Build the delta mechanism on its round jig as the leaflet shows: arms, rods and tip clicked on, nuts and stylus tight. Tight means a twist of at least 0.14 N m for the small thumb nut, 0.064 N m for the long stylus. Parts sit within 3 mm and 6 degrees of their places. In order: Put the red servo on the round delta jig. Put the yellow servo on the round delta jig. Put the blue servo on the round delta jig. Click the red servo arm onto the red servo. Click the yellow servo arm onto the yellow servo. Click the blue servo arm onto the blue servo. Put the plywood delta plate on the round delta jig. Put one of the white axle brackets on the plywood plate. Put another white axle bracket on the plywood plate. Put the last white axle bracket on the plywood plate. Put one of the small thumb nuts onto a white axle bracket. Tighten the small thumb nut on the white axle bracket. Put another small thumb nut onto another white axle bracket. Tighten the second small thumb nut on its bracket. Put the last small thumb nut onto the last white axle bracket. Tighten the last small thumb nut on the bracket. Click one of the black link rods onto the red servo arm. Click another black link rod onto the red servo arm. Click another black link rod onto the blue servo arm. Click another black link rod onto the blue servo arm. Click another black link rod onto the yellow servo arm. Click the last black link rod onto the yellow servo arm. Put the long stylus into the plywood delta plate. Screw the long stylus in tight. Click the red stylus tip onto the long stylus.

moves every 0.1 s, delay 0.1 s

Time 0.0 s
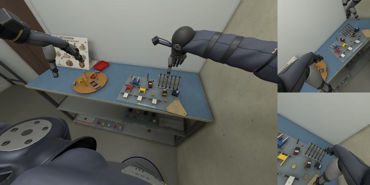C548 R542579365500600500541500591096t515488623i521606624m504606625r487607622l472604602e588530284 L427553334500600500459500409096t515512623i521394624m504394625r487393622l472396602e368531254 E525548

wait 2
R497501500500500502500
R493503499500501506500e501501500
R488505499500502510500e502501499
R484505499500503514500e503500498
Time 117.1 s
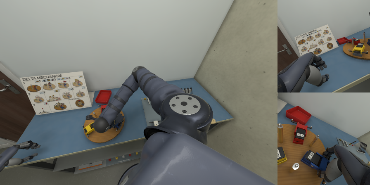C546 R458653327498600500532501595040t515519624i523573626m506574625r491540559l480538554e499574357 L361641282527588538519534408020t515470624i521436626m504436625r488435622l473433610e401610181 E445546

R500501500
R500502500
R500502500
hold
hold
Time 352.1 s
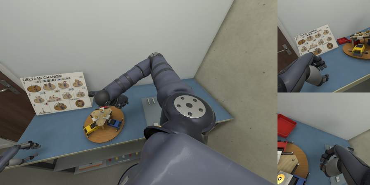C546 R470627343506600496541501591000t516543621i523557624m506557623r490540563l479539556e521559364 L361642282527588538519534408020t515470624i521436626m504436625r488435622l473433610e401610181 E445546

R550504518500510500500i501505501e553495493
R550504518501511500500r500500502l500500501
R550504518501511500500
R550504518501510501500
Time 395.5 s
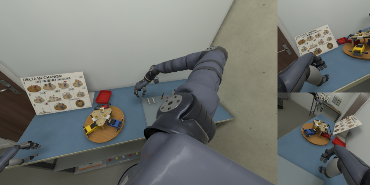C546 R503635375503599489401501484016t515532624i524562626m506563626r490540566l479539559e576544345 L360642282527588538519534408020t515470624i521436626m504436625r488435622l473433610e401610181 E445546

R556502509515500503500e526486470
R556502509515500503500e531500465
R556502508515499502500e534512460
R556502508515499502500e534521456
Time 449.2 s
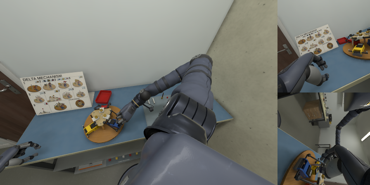C546 R467634324429570508474484405015t515532624i524562625m506562625r490540566l479540559e569555351 L361642282527588538520534408016t515469624i524438625m506437625r490460566l479461559e394600176 E445546

R508499505501503500500e510497494
R509500505500503500500e511499493
R510501504500503500500e513503490 Le500500500
R509500504500503500500
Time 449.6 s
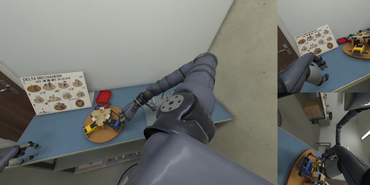C546 R471633326429570511470485406015t515532624i524562625m506562625r490540566l479540559e572553349 L361642282527588538520534408016t515469624i524438625m506437625r490460566l479461559e394600176 E445546

R509500504500503500500
R509500504500502499500
R509500505500502499500
R509500505500503499500
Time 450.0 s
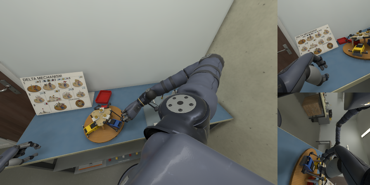C546 R474633328430570514467485407015t515532624i524562625m506562625r490540566l479540559e576553346 L361642282527588538520534408016t515469624i524438625m506437626r490460566l479461559e394600176 E445546

R509500505
R510501505500502500500e511501492
R522501513501507499500e522500479
R536501522501511498500e533498466
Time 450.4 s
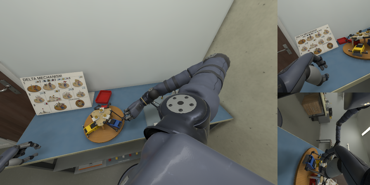C546 R479634330431571516463485408015t515532624i524562625m506562625r490540566l479540559e580552343 L361642282527588538520534408016t515469624i524438625m506437625r490460566l479461559e394600176 E445546

R546501525501513498500e537499456
R548502525501514498500e536503451
R547502526501514497500e531509450
R545502527500514497500e525512451 Le500500499
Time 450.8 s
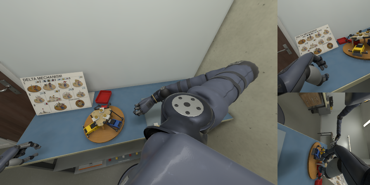C546 R497634341438572530446488417015t515532624i524562625m506562625r490540566l479540559e595552325 L361642282527588538520534408016t515469624i524438625m506437625r490460566l479461559e394601176 E445546

R546502527500514497500e518515455
R546503527500513497500e515516457
R546502527500513497500e510513465
R546502527500514497500e506505475
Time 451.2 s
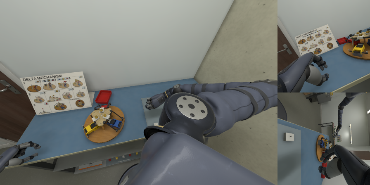C546 R517635353448575542430491429015t515532624i524562625m506562625r490540566l479540559e604559305 L361642282527588538520534408016t515469624i524438625m506437625r490460566l479461559e394600176 E445546

R546502527500514497500e504500482
R546502528500514497500e502499489
R546502528500514497500e502498491
R546502528500514497500
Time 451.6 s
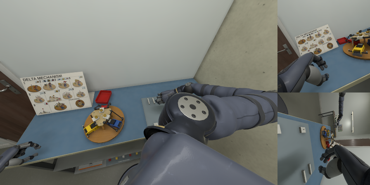C546 R538636366461577551417494445015t515532624i524562625m506562625r490540566l479540559e606560296 L361642282527588538520534408016t515469624i524438625m506437625r490460566l479461559e394600176 E445546

R546502527500514497500e500510494
R546502528500514497500e500511494
R546505527499514497500e499507501
R544507527499514497500e498506508
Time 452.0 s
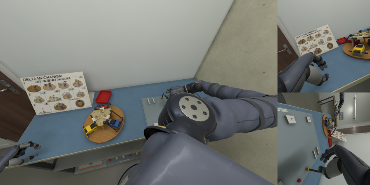C546 R559637378475578557407497464015t515532624i524562625m506562625r490540566l479540559e606563294 L361642282527588538520534408016t515469624i524438625m506437625r490460566l479461559e394600176 E445546

R538509524500512498500
R529512518500509498500e497515505
R518512511500507498500e497516502
R508510505500505499500
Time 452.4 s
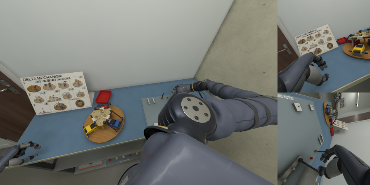C546 R576641388487579560402499480015t515532624i524562625m506562625r490540566l479540559e605567297 L361642282527588538520534408016t515469624i524438625m506437625r490460566l479461559e394600175 E445546

R503506501
hold
hold
hold
hold
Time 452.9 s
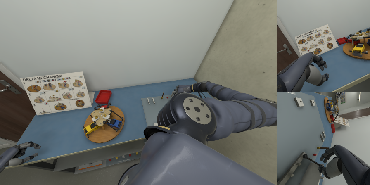C546 R578644390491580560401500485015t515532624i524562625m506562625r490540566l479540559e604571297 L361642282527588538520534408016t515469624i524438625m506437625r490460566l479461559e394600176 E445546

R500501500499500499500
R500504501
R500511501
R500517500
R500515500
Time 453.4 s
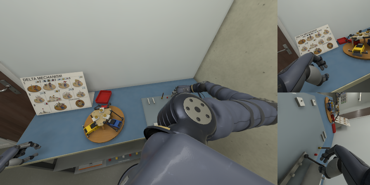C546 R578647390491580559401501485015t515532624i524562625m506562625r490540566l479540559e604572298 L361642282527588538520534408016t515469624i524438625m506437625r490460566l479461559e394600176 E445546

R500509500
hold
hold
hold
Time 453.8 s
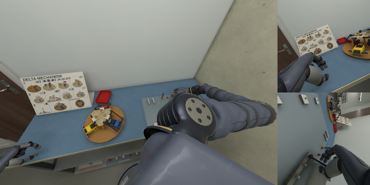C546 R578651390491580559401501485015t515532624i524562625m506562625r490540566l479540559e603575299 L361642282527588538520534408016t515469624i524438625m506437625r490460566l479461559e394600176 E445546

R500500500
Rt500503500i500496500m500496500
Rt500504500i500495500m500495500
Ri500495500
Rt500503500i500495500m500495500
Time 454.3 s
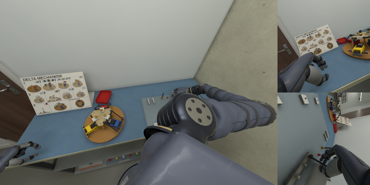C546 R578651390492580559401501485009t515534624i524558625m506558625r490540566l479540559e603575299 L361642282527588538520534408016t515469624i524438625m506437626r490460566l479461559e394600176 E445546

Rt500503500i500495500m500495500
Rt500503500i500494500m500495500
Rt499500500i500497500m500499500
Rt500505498i499498498m500499498r500500499l500500499
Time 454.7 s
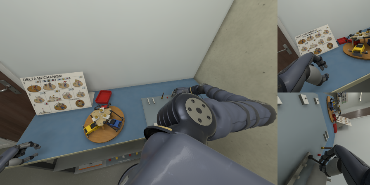C546 R578651390491580559401501485004t515536625i524554626m506554626r490540566l479540559e603575299 L361642282527588538520534408016t515469624i524438625m506437625r490460566l479461559e394600176 E445546

Rt501509497i498496498m500497498r500500497l500500497
Rt501511497i498496498m500496498
Rt501509497i499495498r500500497
Ri499494498m499495498r500500497l501501498
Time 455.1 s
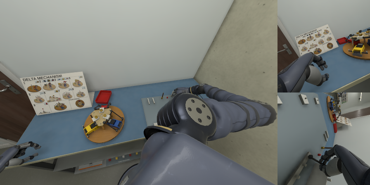C546 R578651390492580559401501485002t515537624i523555626m507554625r490540564l479540557e603575299 L361642282527588538520534408016t515469624i524438625m506437625r490460566l479461559e394600176 E445546

Rl501501498
Rr500500497l501501498
Rr500500497l500500498
Rm500496498l501499499
Ri499495498
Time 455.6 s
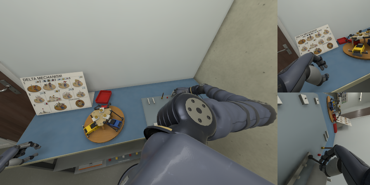C546 R578651390491580559401501485002t515537624i524554626m506554625r490540560l479541554e603575299 L361642282527588538520534408016t515469624i524438625m506437625r490460566l479461559e394600176 E445546

hold
Rl501499500
hold
hold
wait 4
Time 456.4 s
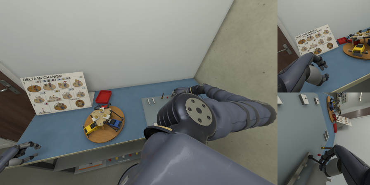C546 R578651390491580559401501485002t515537624i524554625m506554625r490540559l480539554e603575299 L361642282527588538520534408016t515469624i524438625m506437625r490460566l479461559e394600176 E445546

R500494500
R500488500499501500500
R496481499495502499500
R489477498490503499500e504467511
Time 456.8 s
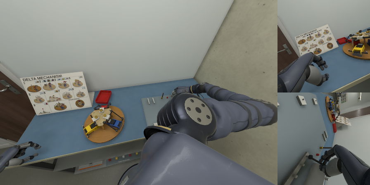C546 R578648390492581558401501486002t515537624i524554625m506554625r490540559l480539554e603573298 L361642282527588538520534408016t515469624i524438625m506437625r490460566l479461559e394600176 E445546

R478477498485505499500
R468480497483506498500
R461485496483506499500
R457489496483506499500
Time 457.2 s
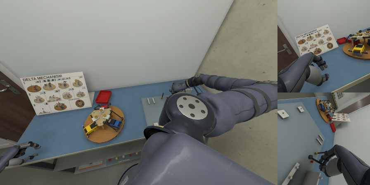C546 R568639388498592539400501493002t515537624i524554625m506554625r490540559l480539554e604557305 L361642282527588538520534408016t515469624i524438625m506437625r490460566l479461559e394600176 E445546

R454492498483506500500
R450494499483507501500
R447495500484508501500
R446495501485508501500
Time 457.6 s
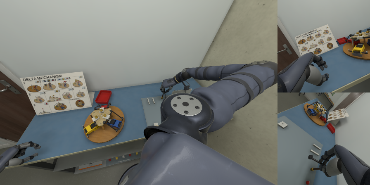C546 R547636386501599515400500503002t515537624i524554625m506554625r490540559l480539554e598547318 L361642282527588538520534408016t515469624i524438625m506437625r490460566l479461559e394600176 E445546

R446495502486508501500
R445495501488507502500
R445496500490507502500
R446496500491508502500
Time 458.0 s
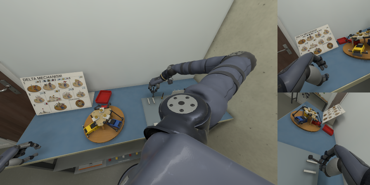C546 R523634386500600495401500514002t515537624i524554625m506554625r490540559l480539554e589545332 L361642282527588538520534408016t515469624i524438625m506437625r490460566l479461559e394600176 E445546

R446495498492508502500
R446495495493508502500
R446495492495508501500
R447495489497509501500
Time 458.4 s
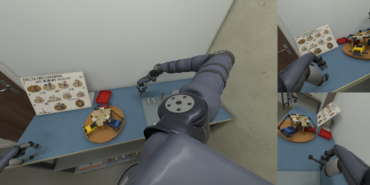C546 R499632384496598483403500525002t515537624i524554625m506554625r490540559l480539554e580548342 L361642282527588538520534408016t515469624i524438625m506437625r490460566l479461559e394600176 E445546

R448495485499509501500
R449495481500508500500
R450495477501508499500
R452496474503508499500
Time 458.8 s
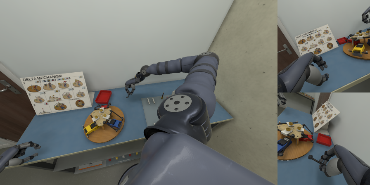C546 R477630377494598482407501537002t515537624i524554625m506554625r490540559l480539554e572552349 L361642282527588538520534408016t515469624i524438625m506437625r490460566l479461559e394600176 E445546

R453496471505509498500
R454495469506509497500
R455494468507508497500
R456495466509508496500
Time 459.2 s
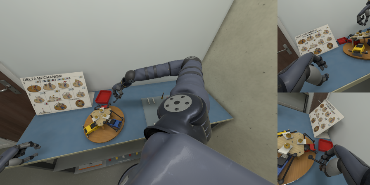C546 R457628364496599490412501548002t515537624i524554625m506554625r490540559l480539554e561560356 L361642282527588538520534408016t515469624i524438625m506437625r490460566l479461559e394600176 E445546

R456495465510508494500
R456495464511508493500e430525511
R456496463512508492500
R456497464513508491500
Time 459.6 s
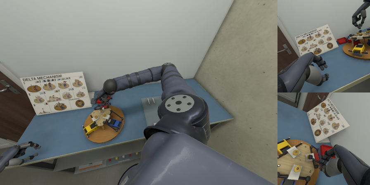C546 R438626349504600505419501558002t515537624i524554625m506554625r490540559l480539554e536572361 L361642282527589538520534408016t515469624i524438625m506437625r490460566l479461559e394600175 E445546

R457498466513508489500
R458500469513507488500
R461506472513506488500e422505471
R464511476513506488500e431502466
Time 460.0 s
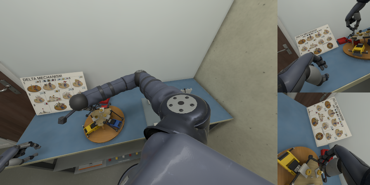C546 R420626336521595522426501567002t515537624i524554625m506554625r490540559l480539554e499579356 L361642282527588538520534408016t515469624i524438625m506437625r490460566l479461559e394600176 E445546

R468518480513506488500
R474524484512505488500
R485526490510504490500
R494524496507503493500
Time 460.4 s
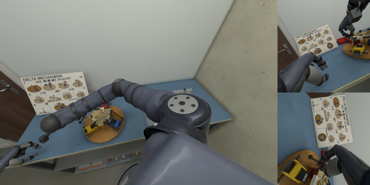C546 R408634328540584536432501573002t515537624i524554625m506554625r490540559l480539554e474582340 L361642282527588538520534408016t515469624i524438625m506437625r490460566l479461559e394600176 E445546

R499519499503501496500
R500513500501500499500
R501507501
hold
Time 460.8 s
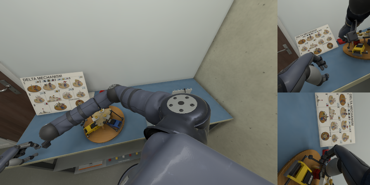C546 R407641328545580539434501575002t515537624i524554625m506554625r490540559l480539554e468585333 L361642282527588538520534408016t515469624i524438625m506437626r490460566l479461559e394600176 E445546

R500500500
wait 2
R500501499
R500502498500499501500
R500504499
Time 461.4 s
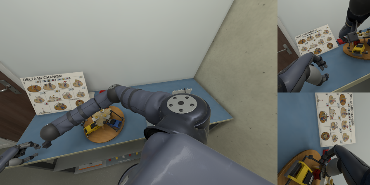C546 R407641328545580539434501575002t515537624i524554625m506554625r490540559l480539554e469586333 L361642282527588538520534408016t515469624i524438625m506437625r490460566l479461559e394600176 E445546

R501506500
R501506500
R500504500
hold
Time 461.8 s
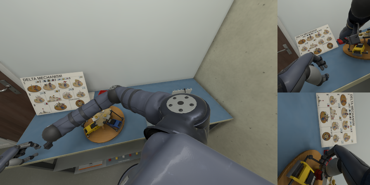C546 R407644327544581540433500574002t515537624i524554625m506554625r490540559l480539554e469587333 L361642282527588538520534408016t515469624i524438625m506437626r490460566l479461559e394600176 E445546

hold
hold
Rt501504499i499498499m500498499l500499500
Rt501500500i500499500m500499500l500500501
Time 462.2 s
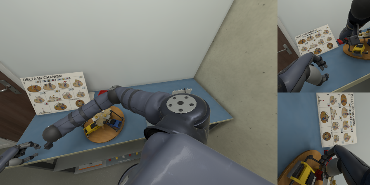C546 R407644327544581540433500574002t515537624i524554625m506554625r490540559l479539554e469587333 L361642282527588538520534408016t515469624i524438625m506437626r490460566l479461559e394600176 E445546

Rt500498500i500502500m500502500l500501500
Rt500497500i500503500m500503500l500501500
Rt500497500i500504500m500504500
hold
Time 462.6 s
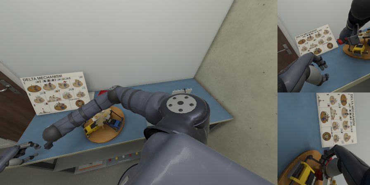C546 R407644327544581540433500574007t515534624i524556625m506556625r490540559l479540554e469587333 L361642282527588538520534408016t515469624i524438625m506437625r490460566l479461559e394600176 E445546

Rt499500500i500504500m500504500r500500502l500500502
Rt500501500
R499497499r500501504
R497493498t500500501r500500504l500500502
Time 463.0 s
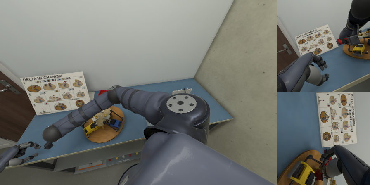C546 R407644327544581540433500574012t515533624i524560625m506560625r490540561l478539555e469587333 L361642282527588538520534408016t515469624i524438625m506437625r490460566l479461559e394600176 E445546

R496490497t500499500r500500504
R496489497r500500502l500500502
R497492498r500500502
Rl501500502
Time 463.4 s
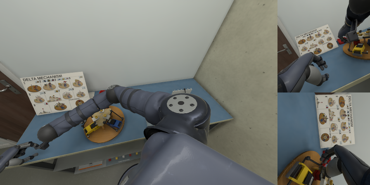C546 R405640326544581540433500574013t515533624i524561625m506561625r490540565l478539557e468586332 L361642282527588538520534408016t515469624i524438625m506437625r490460566l479461559e394600176 E445546

hold
hold
Rt500504500i500495500m500495500l500500501
R501500501501500501500
R501501501t500504500i500494500m500495500
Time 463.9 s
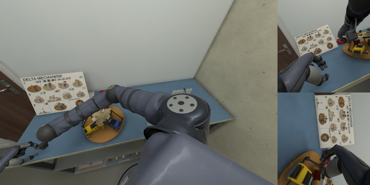C546 R405640326544581540433500574010t515534624i524559626m506558625r490540566l479539559e467585332 L361642282527588538520534408016t515469624i524438625m506437626r490460566l479461559e394600176 E445546

Rt500504500i500494500m500495500e498497500
R500502500t500504500i500494500m500495500
Rt500504500
R500502500t500504500
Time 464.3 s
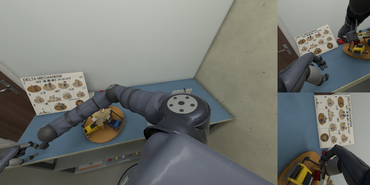C546 R405640327543581540433499574000t515539624i524552626m506552625r490540566l479539559e467585332 L361642282527588538520534408016t515469624i524438625m506437625r490460566l479461559e394600176 E445546

R501502500
R501502500t500504499i499497499m500497499r500500499l500500499
R501503500t501508497i498495498m500495498r500500497l500500497
R500504500t501510497i498495498m500494498l501500497
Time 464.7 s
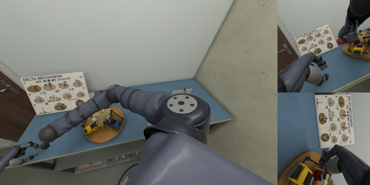C546 R406641327543581540433499574000t515541624i524550626m506551625r490540566l478539559e468585332 L361642282527588538520534408016t515469624i524438625m506437625r490460566l479461559e394600176 E445546

R500506500t500503499i499498499m500498499r500500497
R501507501r500500497l501501498
R502508501t501506498i499495498m499497498
R502510501r500501498l500501498
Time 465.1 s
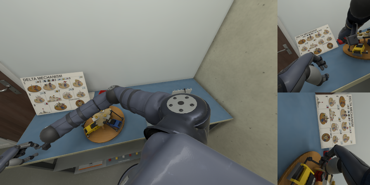C545 R405643327543581541433499574000t514542624i523550625m506550625r490540562l479540556e468586332 L361642282527588538520534408016t515469624i524438625m506437626r490460566l479461559e394600176 E445546

R503512502
R503513502r500501499l500500499
R504514503r499501499
hold
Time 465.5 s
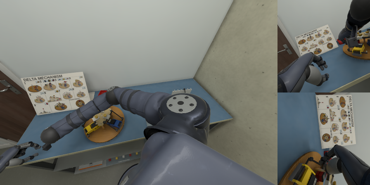C545 R405644327543581541433498574000t512543623i523549625m506551625r490541560l479541554e467587332 L361642282527588538520534408016t515469624i524438625m506437625r490460566l479461559e394601177 E445546

hold
hold
R504504504
R503495503
R501488502
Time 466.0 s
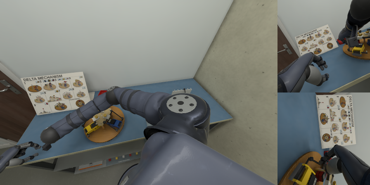C545 R405644327543580541433499574000t513543624i523548625m506551625r490541560l479540554e467587332 L361642282527588538520534408016t515469624i524438625m506437626r490460566l479461559e394600176 E445546

R500483501
R500487498t502506498i499498499r500501499l500500499
Rt502508497i499497499m500496498r500501498
R500499500m500495498r500501498l500501498
